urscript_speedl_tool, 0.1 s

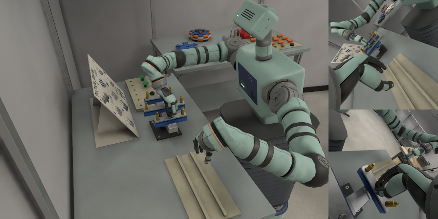R 6 620 835, -1 100 0, 59 1 -80, 19, tips 11 23 105, 18 55 106, 4 55 105. L 110 611 585, -1 100 0, 31 0 -95, 36, tips 13 -15 104, 18 -64 105, 3 -63 105. Base. Camera 750, -2 58 81, 100 3 0

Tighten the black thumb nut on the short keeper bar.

speedl(in_tool([-0.001, 0.009, 0.000, -0.03, -0.03, 1.46]), a=5) # right
rq_move(242) # right
set_thumb([-0.002, 0.011, -0.010]) # right
set_index([0.007, -0.010, -0.015]) # right
set_middle([0.000, 0.000, 0.000]) # right
speedl(in_tool([0.000, 0.000, 0.000, 0.00, 0.00, 0.00]), a=5) # left
rq_move(141) # left
set_thumb([0.000, 0.000, 0.000]) # left
set_index([0.000, 0.000, 0.000]) # left
set_middle([0.000, 0.000, 0.000]) # left
set_base([0.000, 0.000, 0.00])
